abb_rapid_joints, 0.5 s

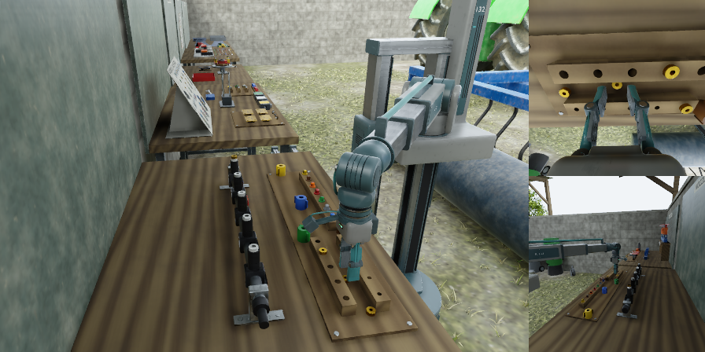R joints 41 90 149 149 0 -90 -131, 621 -498 47, 0 0 -100, -100 0 0, 34. Torso joints 651. Camera 1237 -783 568, -90 15 -41, 16 99 -1
MoveAbsJ [41.2,89.5,149.0,149.0,0.1,-89.7,-131.1], vmax, fine, tool0;
g_MoveTo 33.9;
Set_torso [651.0];

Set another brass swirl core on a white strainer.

MoveAbsJ [41.1,88.4,148.6,148.6,0.0,-88.3,-131.3], vmax, fine, tool0;
g_MoveTo 34.4;
